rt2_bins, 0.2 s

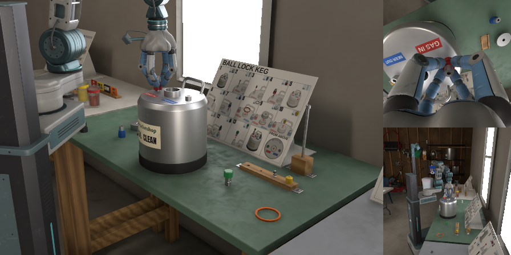R 203 -334 247, 0 -1 -100, 97 -25 0, 16, tips 0 -17 157, 23 0 156, 0 18 156, -14 0 157. Base. Camera -1042 -643 554, 93 15 -34, 16 -99 1

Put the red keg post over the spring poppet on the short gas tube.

0 128 129 128 129 128 44 254 128 128 128 128 128 128 128 128 128 128 128 128 128 128 128
